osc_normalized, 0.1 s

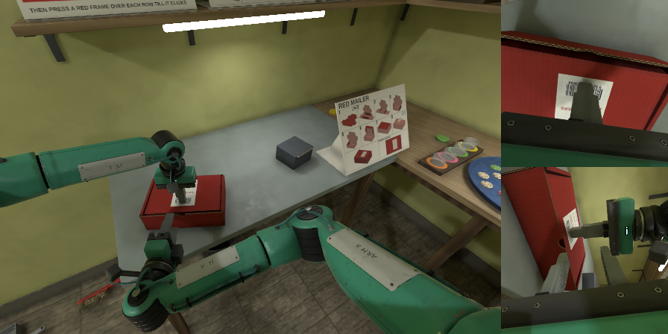R 522 176 130, 99 -2 -13, 13 1 99, 45. L 646 172 93, 0 0 -100, 1 100 0, 0. Base. Head -5 41. Camera 139 -5 657, 75 -7 -66, -9 -100 0

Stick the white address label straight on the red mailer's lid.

[0.000, 0.000, 0.000, 0.000, 0.000, 0.000, 0.19, 0.000, 0.000, -0.005, 0.000, 0.000, 0.000, 1.00, 0.000, 0.000, 0.000, 0.000, 0.000]
